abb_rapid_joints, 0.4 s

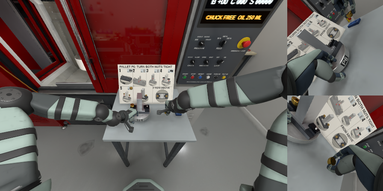R joints 146 14 30 123 34 9 4, 489 -142 1005, 0 -1 -100, 100 -1 0, 10, tips 13 24 104, 13 55 105, 5 37 53, -9 36 47. L joints 120 32 47 125 23 29 -38, 475 55 950, 11 -16 -98, -87 46 -17, 27, tips 13 -13 104, 12 -69 105, 5 -37 62, -8 -34 55. Torso joints 742. Base. Head 0 43. Camera 132 0 1480, 73 0 -69, 0 -100 0
T_ROB_R: MoveAbsJ [146.1,14.1,29.9,123.2,33.9,9.3,3.7], vmax, fine, tool0;
T_ROB_R: g_MoveTo 9.5;
T_ROB_R: Set_thumb [12.8,24.3,104.0];
T_ROB_R: Set_index [13.4,55.4,105.1];
T_ROB_R: Set_middle [5.4,37.5,53.2];
T_ROB_R: Set_ring [-8.9,35.5,47.1];
T_ROB_L: MoveAbsJ [120.0,32.4,46.9,124.6,23.5,29.1,-38.1], vmax, fine, tool0;
T_ROB_L: g_MoveTo 27.4;
T_ROB_L: Set_thumb [13.0,-13.0,104.2];
T_ROB_L: Set_index [12.2,-68.9,105.3];
T_ROB_L: Set_middle [5.4,-36.9,62.4];
T_ROB_L: Set_ring [-8.1,-33.8,55.1];
Set_torso [741.9];
Set_base [0.0,0.0,0.0];
Set_head [0.1,43.4];

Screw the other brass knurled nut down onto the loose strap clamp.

T_ROB_R: MoveAbsJ [143.6,3.7,36.0,107.8,36.0,-2.4,6.8], vmax, fine, tool0;
T_ROB_R: g_MoveTo 0.0;
T_ROB_R: Set_thumb [13.8,39.1,99.2];
T_ROB_R: Set_index [15.4,40.8,100.8];
T_ROB_R: Set_middle [5.4,37.6,53.2];
T_ROB_R: Set_ring [-8.8,35.6,47.0];
T_ROB_L: MoveAbsJ [119.0,31.4,46.5,123.4,24.2,27.7,-37.8], vmax, fine, tool0;
T_ROB_L: g_MoveTo 24.8;
T_ROB_L: Set_thumb [12.9,-12.9,104.2];
T_ROB_L: Set_index [13.1,-63.8,105.4];
T_ROB_L: Set_middle [5.4,-36.9,61.9];
Set_base [-0.1,0.0,0.0];
Set_head [-0.1,43.4];
